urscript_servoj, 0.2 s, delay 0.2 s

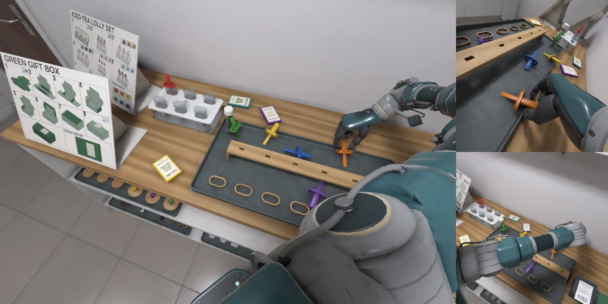R joints 40 94 -88 52 -18 78 68, 236 -628 917, -15 14 -98, 67 74 0, 19, tips 15 23 125, 15 71 126, 6 43 74, -10 41 66, -21 39 59. Torso joints 771. Base. Head -34 54. Camera 111 -49 1482, 48 -32 -82, -57 -82 0
servoj([0.6935, 1.6461, -1.5429, 0.9059, -0.3124, 1.3675, 1.1833])
rq_move(205)
set_thumb([0.015, 0.023, 0.125])
set_index([0.015, 0.071, 0.126])
set_middle([0.006, 0.043, 0.074])
set_ring([-0.010, 0.041, 0.066])
set_little([-0.021, 0.039, 0.059])
set_torso([0.771])
set_base([0.000, 0.000, 0.0000])
set_head([-0.6014, 0.9503])

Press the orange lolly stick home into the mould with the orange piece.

servoj([0.6896, 1.6364, -1.5482, 0.8881, -0.3048, 1.3724, 1.1747])
rq_move(206)
set_thumb([0.015, 0.023, 0.124])
set_index([0.015, 0.070, 0.126])
set_little([-0.021, 0.039, 0.060])
set_base([0.000, 0.000, -0.0001])
